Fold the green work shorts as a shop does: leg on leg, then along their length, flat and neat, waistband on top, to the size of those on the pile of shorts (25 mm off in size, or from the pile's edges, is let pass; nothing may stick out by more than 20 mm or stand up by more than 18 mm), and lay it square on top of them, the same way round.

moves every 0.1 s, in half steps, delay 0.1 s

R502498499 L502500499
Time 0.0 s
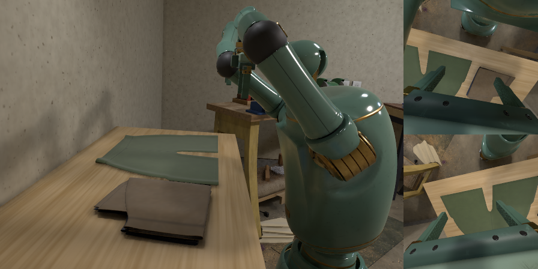C515 R532526581498600501496500400110e525506515 L536529480503600499497500400110e533491410

B501500496
B503500485
L501498502 B505500471
B507499458
B509499446
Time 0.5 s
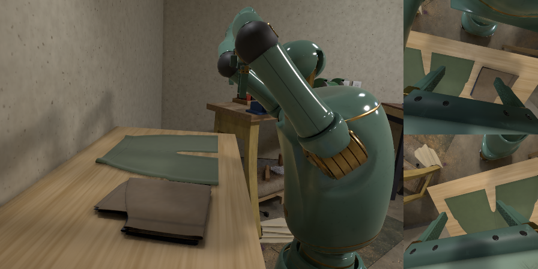C515 R537526586498600501489501401110e527505519 L536529485503600499491500400110e530491414

L501500502 B511499437
B512498430
R501500502 B513498427
B512499428
B512499431
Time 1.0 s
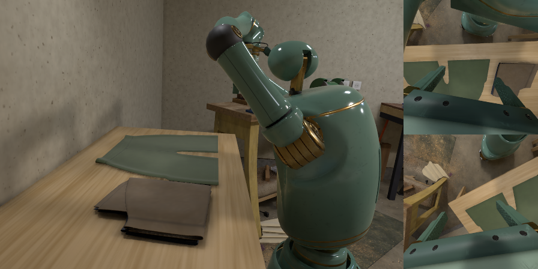C515 R564526605498600501465500406110e536505542 L537529508502600499467499406110e514491439

B511499438
B509499447
B507499459
B505499471
B502500487
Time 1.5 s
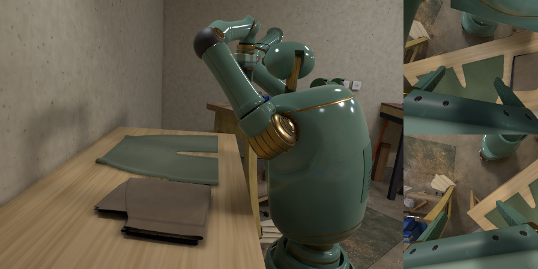C515 R588526614498600501447500415110e549505559 L542529525502600498448499414110e505491463

hold
hold
hold
hold
L481502500501486502500
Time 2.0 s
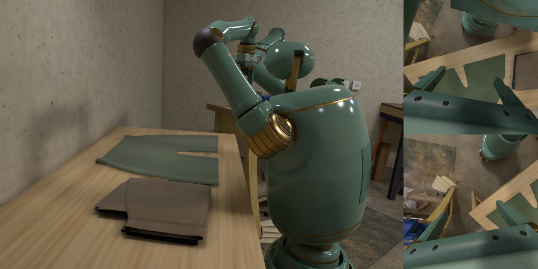C515 R589526615498600502446500416110e551505561 L542529525502600498447499415110e505491466

L460506500502472503500
L451508501504466502500
L452510503505466504500
L452510503503466505500
L454508503502466503500
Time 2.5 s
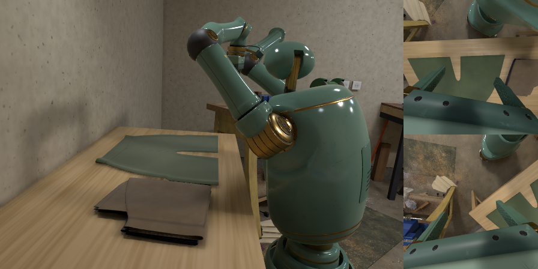C515 R589526614498600502446500416110e551505561 L531531526500600501472501404110e501492463

L453508502502466503500
L453508502503466505500
L453508502503466505500
L452508500502466506500
L454510499502466506500
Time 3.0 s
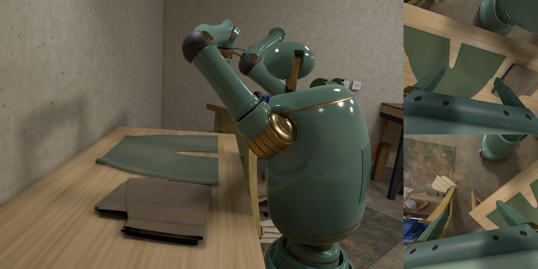C515 R589526614498600502446500416110e551505561 L519534527496600502504503400110e498494459

L454510499503466505500
L455510501502466503500
L453510502502466503500
L455510501503466505500
L452512500503466505500
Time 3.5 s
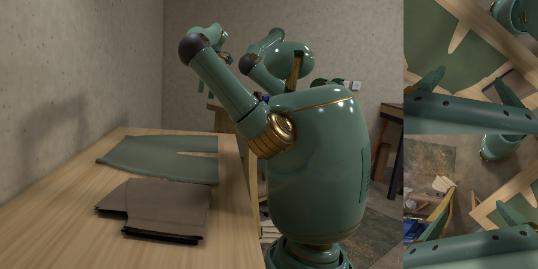C515 R589526615498600502446500416110e551505561 L506537528491600502536505407110e495495458

L454512499503466505500
L454512499503468505500
L455512501505466504500
L455512501505466504500
L456512498505468504500
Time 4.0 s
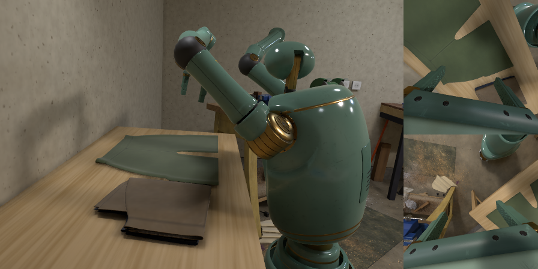C515 R589526614498600502446500416110e551505561 L492541529487599502563510423110e492498457

L457512497505466504500
L457512497505466504500
L458514499505468504500
L457516497508468505500
L459516496508468505500
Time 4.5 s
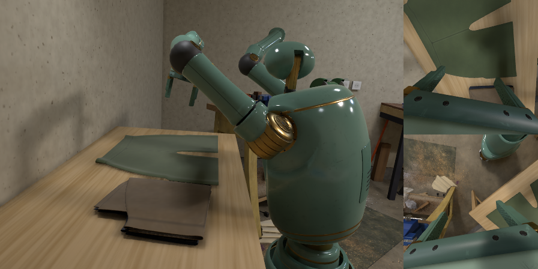C515 R589526614498600502446500416110e551505561 L480545529483599502584515448110e490501456

L459516496508468505500
L460514497508470505500
L475508498506480501500
hold
hold
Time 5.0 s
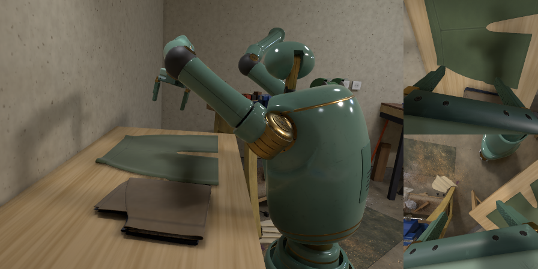C515 R589526614498600502446500416110e551505561 L470548528480598503594520471110e486504455

hold
hold
hold
L503498501
L504498499
hold
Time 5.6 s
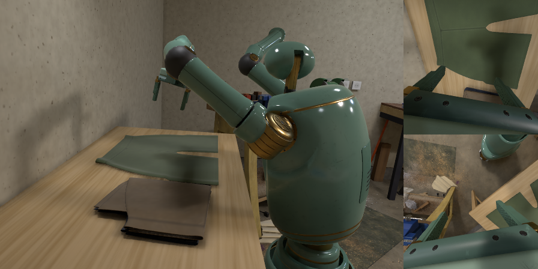C515 R589526614498600502446500416110e551505561 L470548528480598503593520470110e486504455

hold
hold
L483506499504486502495
L466514496508472505490
L458520494509468503500
L458520494511468502495
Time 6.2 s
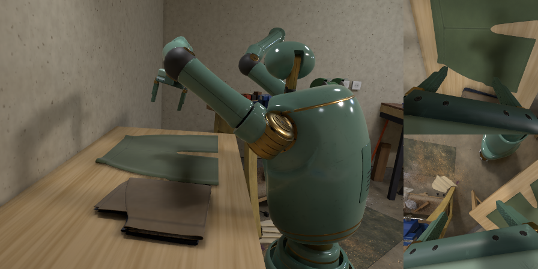C515 R589526615498600502446500416110e551505561 L467549528478598504596522480100e485506454

L461518495512466504500
L461518495512466504495
L461518495512468504500
L461520495510468505495
L461520495510468505500
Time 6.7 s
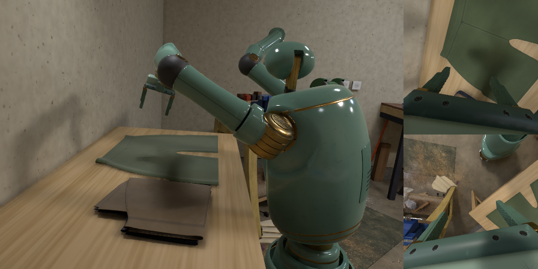C515 R589526614498600502446500416110e551505561 L455555527474596507596525514090e481511452

L461522495512468504495
L461522492515468505500
L461522492513468506495
L464522492513468506500
L464522492513468506495
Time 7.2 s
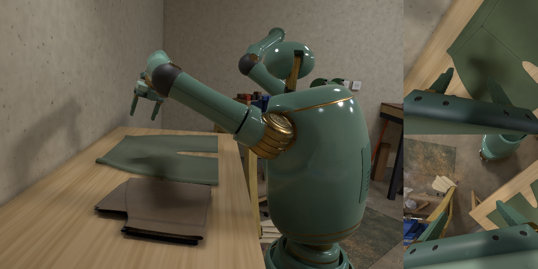C515 R589526614498600502446500416110e551505561 L444561525468594509586525545075e478517450

L463522491513468506500
L461524492513468506495
L461524492512468504500
L463522491512470504495
L463522491513470506500
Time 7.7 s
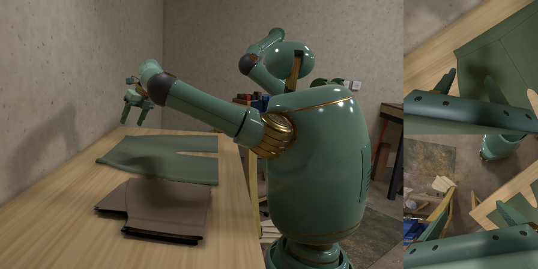C515 R589526614498600502446500416110e551505561 L432568523461592509567521572065e475523449

L463522491514468507495
L463524491513468506500
L463524491513468506495
L465526490515468505500
L463524488515468505495
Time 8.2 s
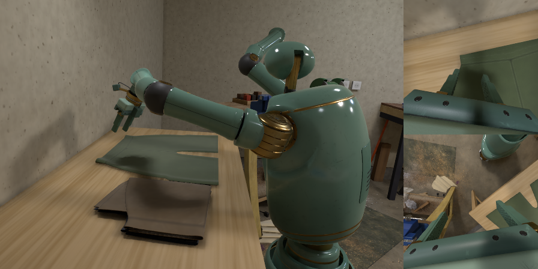C515 R589526614498600502446500416110e551505561 L422574520454589508541514590050e474529448

L463524488512468504500
L465524490512468504495
L465524490513468506500
L466524489512470504500
L478514493507482503500
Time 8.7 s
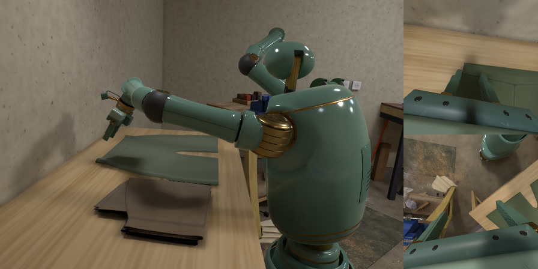C515 R589526615498600502446500416110e551505561 L411581517449586504511502599040e472535450

hold
hold
hold
hold
R503498498500502500500
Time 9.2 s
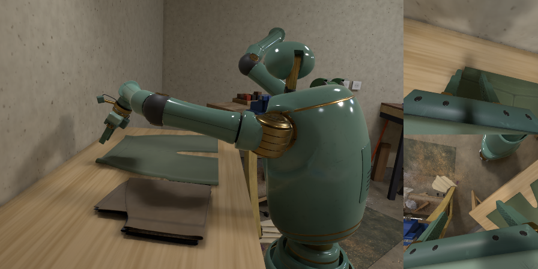C515 R589526614498600502446500416110e551505561 L408583516448585502503499600040e472537451

R512496497501508497500
R522492493501518494500
R531488489502528492500
R540482484504536488500
R548478478505544485500
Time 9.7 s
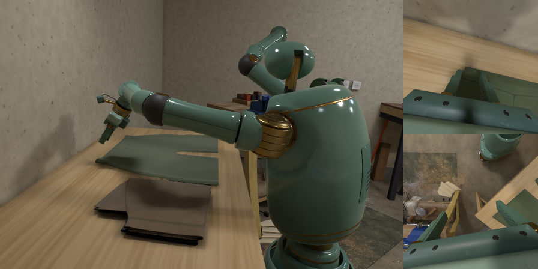C515 R595524613504600503433504426110e551506562 L408583516448585502503500600040e472537451

R552472471505554482500
R556468461507562478500e499520527
R555464452511570476500e496528531
R551460443514578474500e497530533
R543458431517584475500e500528533
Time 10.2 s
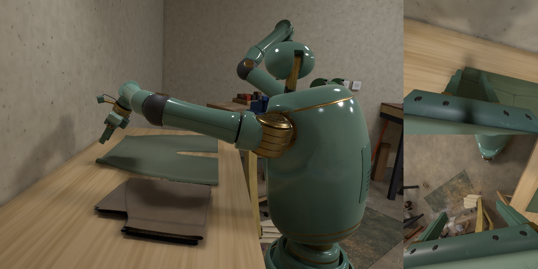C515 R607517604522598503408522468110e550511568 L408583516448585502503499600040e472537451

R531456420522590471500
R519456411527594468500
R503460405533598466500
R485466400539600465500
R465474399545602463500e505546537
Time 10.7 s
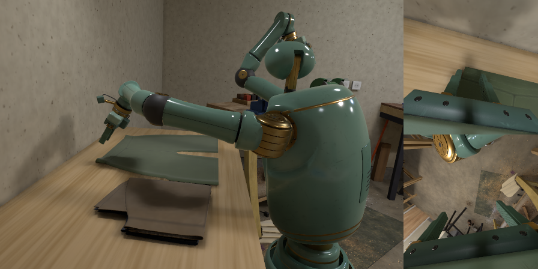C515 R612504578550586495433542561110e550520577 L408583516448585502503500600040e472537451

R448488398553602461500
R432504403558598460500
R419522405562596460500
R401538388540586467500e516550535
R374546351498562489500e510526520
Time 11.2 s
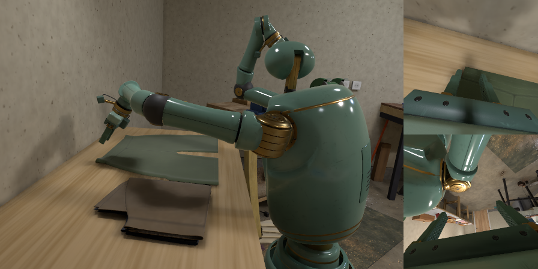C515 R593506551569570481523503597110e551534586 L408583516448585502503499600040e472537451

R359552325477534513500e487500484
R364560324482512524500e470480455
R370578334490506528500e468476447
R374598351494504535500e470476443
R382610374499502539500e474480445
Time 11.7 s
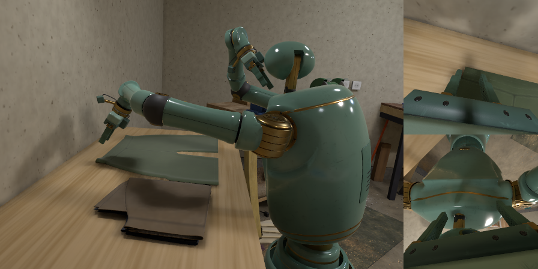C515 R557524507555574460542517589110e547535580 L408584515448585502503499600040e472537451

R388620394506498542500e479482449
R393624417510494544500e482486454
R401620440512490544500e485486455
R409616459516486542500e487488458
R420602473516484540500e489490462
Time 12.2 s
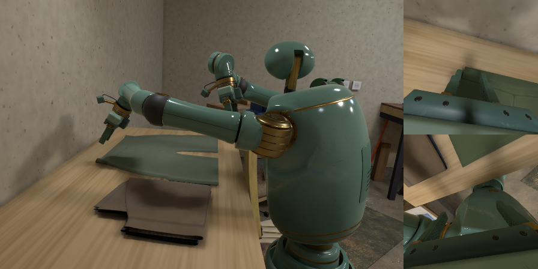C515 R529556484527592470528522593110e541530566 L408583516448585502503500600040e472537451

R432590484517482534500e491492465
R450576490520482527500e494486461
R467562493521484522500e494484458
R478548495520488516500e495484460
R487536499517490511500
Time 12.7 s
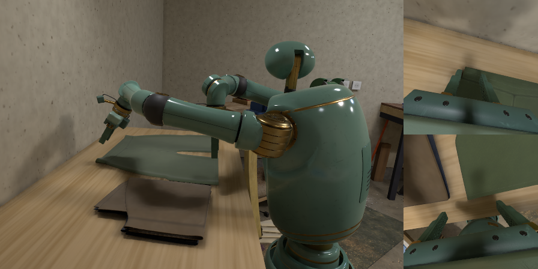C515 R515578481507599491509509599110e539527555 L408583515448585502503499600040e472537451

R493524500514492507500
R497512499508496505500
R499504498
hold
hold
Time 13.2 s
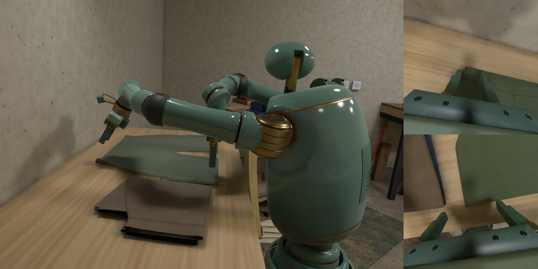C515 R514583481503600499505501600110e538526550 L408583516448585502503500600040e472537451

hold
hold
hold
R503498501
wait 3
R502506499501500502475 L501506502
R503512501501500502460 L499512503
R503518501500498500460 L499518503
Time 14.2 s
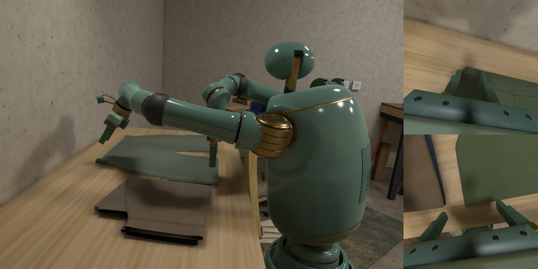C515 R514583481502600499505500600106e538526550 L408584516448585502503499600040e472538451

R503522501500498500465 L498522504
R503524501500500500500 L498524504
R503526501 L498526504501498502500
R503528501 L498528504
R502530499 L499530503500500500500
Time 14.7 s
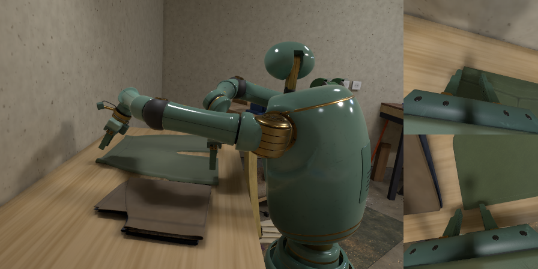C515 R514589481502600500504500600040e537529550 L408590517448585502503499600040e472541453

R503528501 L499528503
R503528501 L498528504
R503526501 L498526504
R503522501 L499524503
R502518499 L498518501
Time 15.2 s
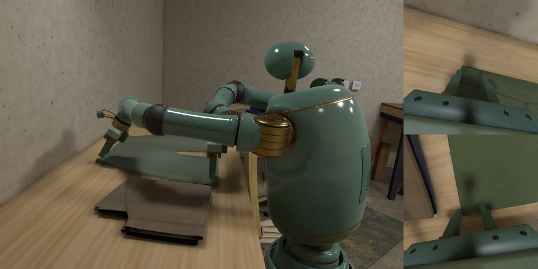C515 R515598481502600499504500600040e536534550 L407599518448585502503499600040e472546454

R502516499 L498514501
hold
R501502502
hold
hold
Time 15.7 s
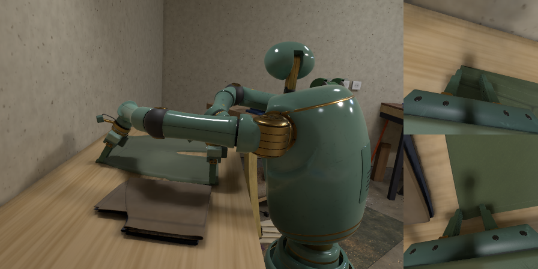C515 R515601481502600499504500600040e536536551 L406602518448585502503499600040e472548455

hold
R502500499 L502502499
R502502499 L503504501
R502504499 L502506499
R502506499 L500506500
L500504500
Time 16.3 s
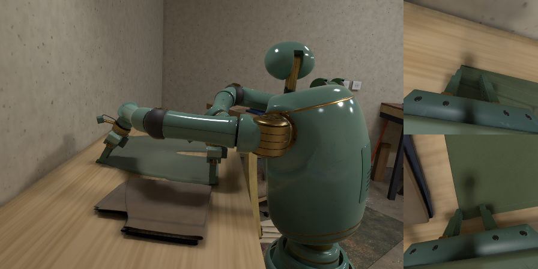C515 R515602481502600499504500600040e536536551 L406603518448585502503499600040e472548455

R500504500 L503504501
R500504500 L502506499
R502504499 L502506499
R502504499 L502506499
R500506500
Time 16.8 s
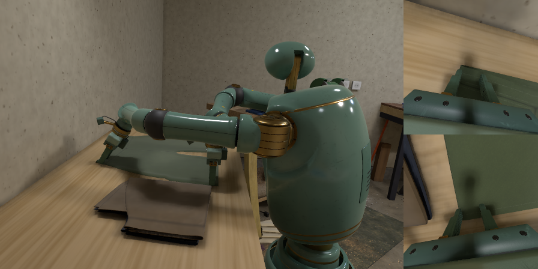C515 R515603481502600499504500600040e536537550 L406604518447585502503499600040e472549455

R500506500
hold
hold
R501504502500500500495 L501506502499500498495
R501504504
R501504504500500500495 L501506504500500500490
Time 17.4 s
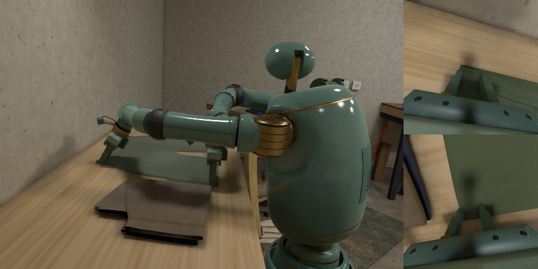C515 R515604481502600500504500600035e536537550 L406604518447585502503499600035e472549455

R501504504 L501506504
R501504504500500500495 L501506504499500498494
R500504507 L502506506
R500504507500500500495 L502506506500500500496
R500504507 L501506504
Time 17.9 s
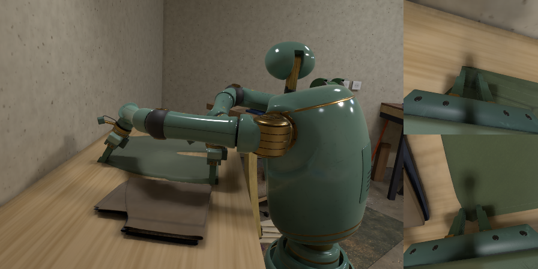C515 R515604482502600500504500600025e536537551 L406604519447585502503500600024e473549457

R502504506499500498495 L501506504502500499494
R502504506 L500506507
R502504506500500500495 L500508507499500498495
R500504507
R500506507500500500497 L501506504500500500496
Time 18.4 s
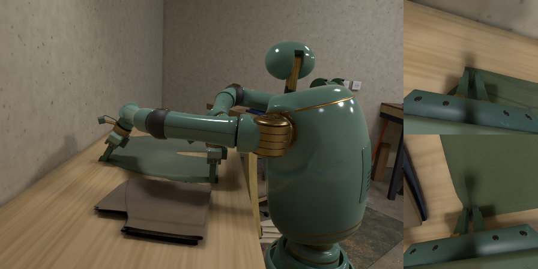C515 R515604484502600500504500600011e536537553 L406604521447585502502499600011e473549458

R502504506 L500506507
R502504506
R500504507 L499508506
R500504507 L501506504
L501506504
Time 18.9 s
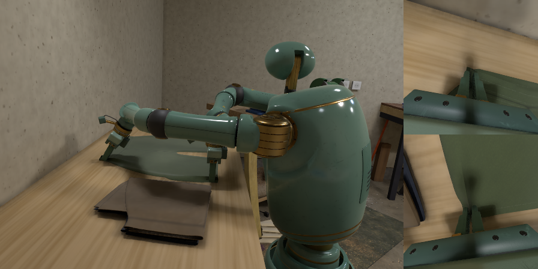C515 R515604485501600500504500600007e536537554 L406604522447585502502499600008e474550460

hold
R501506502
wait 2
R502498503 L501504502
R501490504 L501500502
R501482504 L501494502
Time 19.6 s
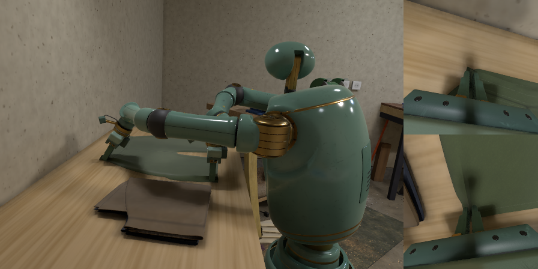C515 R515603486502600500504500600007e537537554 L407604522447585502502499600008e474549460

R501476504 L502490503
R501472504 L502488503499502498500
R502468506501502497500 L501486504
R502466506 L499482503
R502466506 L501480502
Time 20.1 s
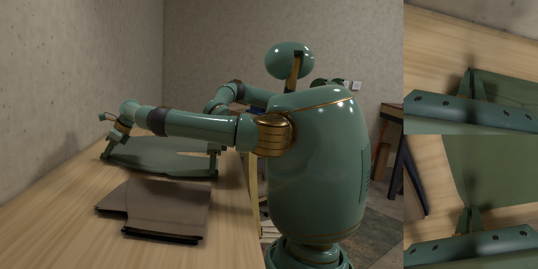C515 R515596487503600500505500600007e538533556 L407601523448585502503500600007e474548461

R501464509 L502482503
R502464511 L503482505
R502464513 L502482506
R502462513 L502480506
R501462516 L502480506
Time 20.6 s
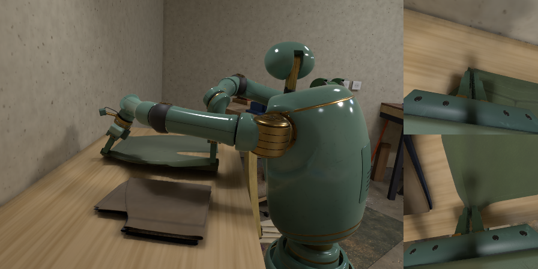C515 R515586490503600500505500600007e540527558 L407596525448585502503500600007e474546462

R502464518 L502480506
R500464519 L503482508
R500466519499500498500 L503482508
R501466521 L501480509
R503468519 L502482511
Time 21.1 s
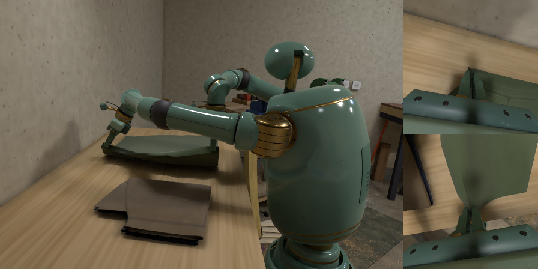C515 R515577495503600499505501600007e543521562 L407592527448585502503500600007e475543465

R503470519 L504484509
R501472521 L502484506
R501476516 L501486509
R503478515 L503486508
R502480513 L502488506
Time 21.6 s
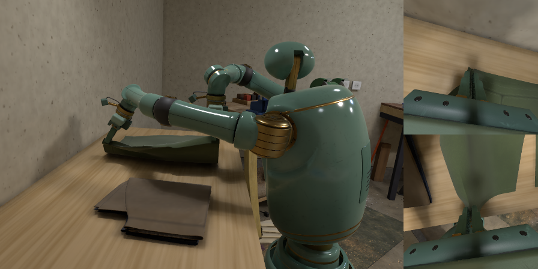C515 R515569500503600499505501600007e546517566 L408588529448586502503500600007e477541468

R500484512 L501490504
R502490506 L501494502
hold
hold
L500498500
